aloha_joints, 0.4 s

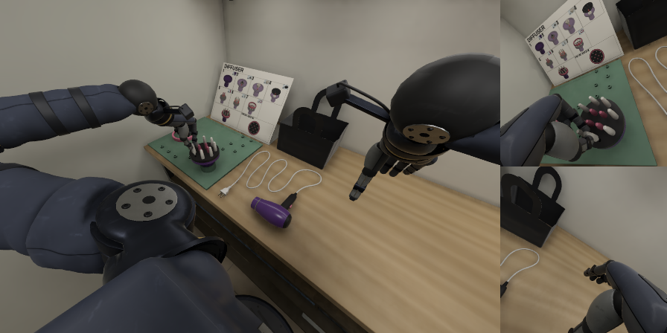R joints 113 7 -84 107 -102 98 -82, 435 76 235, 0 0 -100, 100 0 0, 96, tips 15 -12 123, 21 106 124, 4 106 125, -13 107 122, -28 104 102. L joints 70 139 -70 133 85 -53 36, 255 539 149, 0 -1 -100, -85 -53 0, 0, tips 15 -36 124, 16 -56 126, 7 -45 63, -10 -43 56, -22 -41 51. Torso joints 578. Base. Head 49 44. Camera 104 62 493, 47 54 -70, 76 -65 0
[1.225, 2.421, -1.214, 2.316, 1.491, -0.928, 0.623, 0.00, 0.015, -0.036, 0.124, 0.016, -0.056, 0.126, 0.007, -0.045, 0.063, -0.010, -0.043, 0.056, -0.022, -0.041, 0.051, 1.977, 0.125, -1.459, 1.860, -1.777, 1.714, -1.435, 1.00, 0.015, -0.012, 0.123, 0.021, 0.106, 0.124, 0.004, 0.106, 0.125, -0.013, 0.107, 0.122, -0.028, 0.104, 0.102, 0.578, 0.000, 0.000, 0.000, 0.859, 0.774]

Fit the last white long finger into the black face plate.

[1.226, 2.422, -1.227, 2.315, 1.482, -0.920, 0.622, 0.00, 0.016, -0.044, 0.122, 0.017, -0.048, 0.123, 0.007, -0.045, 0.063, -0.011, -0.043, 0.056, -0.021, -0.041, 0.051, 1.977, 0.125, -1.459, 1.860, -1.777, 1.714, -1.435, 1.00, 0.015, -0.012, 0.123, 0.021, 0.106, 0.124, 0.004, 0.106, 0.125, -0.013, 0.107, 0.122, -0.028, 0.104, 0.102, 0.578, 0.000, 0.000, 0.000, 0.859, 0.774]
